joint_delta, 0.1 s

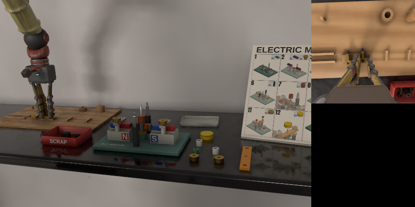R joints 9 42 32 68 0 38 6, 693 -106 38, 0 -1 -100, -26 -97 1, 18. Torso joints 397. Camera -516 -565 376, 97 4 -26, 3 -100 -5

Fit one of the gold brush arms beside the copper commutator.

R500498499501500502500494
